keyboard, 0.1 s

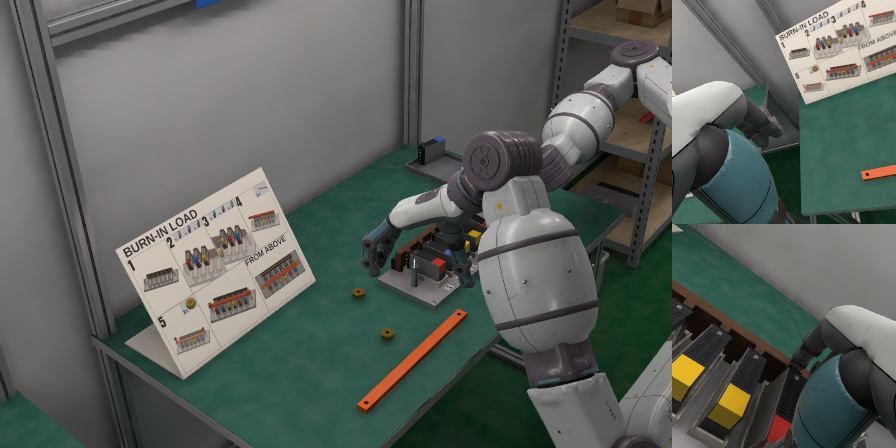R 310 1099 1715, -15 98 16, -75 -22 62, 57, tips 22 7 153, 22 114 155, 9 56 79. L 107 758 1047, 0 100 0, 93 0 -36, 119, tips 21 14 152, 30 -130 154, 6 -130 154. Base. Camera 1176, -2 54 84, 100 3 0

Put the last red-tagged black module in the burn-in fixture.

R> x14 thumb 0 -9 0 index -1 6 -1
